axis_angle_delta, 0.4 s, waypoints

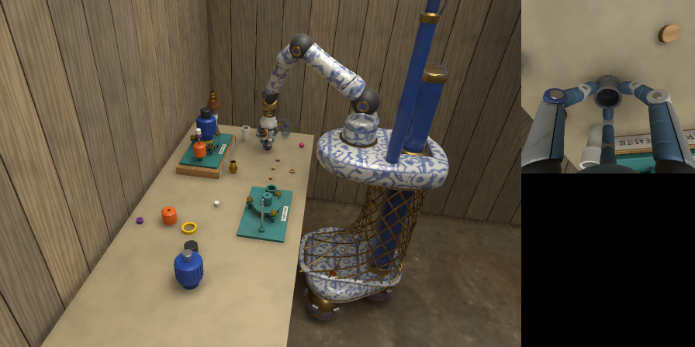R 467 -205 44, 0 0 -100, 67 75 0, 38, tips 0 -27 147, 23 14 147, -24 14 147. Base. Camera 293 1491 1042, 10 -81 -57, -99 -14 3

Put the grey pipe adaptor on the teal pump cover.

position: -0.1 0.0 0.2; gripper: 2.1; thumb: 0.0 1.4 -0.5; index: -1.7 -1.1 -0.8; middle: 1.4 -0.8 -0.6
base: 0.0 0.0 0.0
